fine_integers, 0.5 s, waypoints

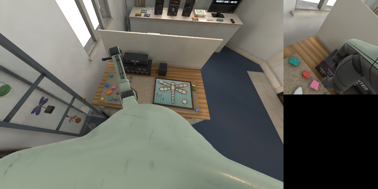R 747 313 211, 0 0 -100, 96 29 -1, 21, tips 19 28 148, 20 85 150, 8 53 90, -14 48 79. Camera 94 8 886, 47 5 -88, 12 -99 0
74712,31339,21075,-18666,-25255,106,2123,1928,2843,14840,1960,8490,14978,825,5261,8957,-1353,4841,7924

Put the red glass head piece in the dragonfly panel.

74817,33502,20493,-18337,-25501,-85,2125,1939,2822,14842,1914,8467,14972,819,5277,8985,-1351,4841,7934
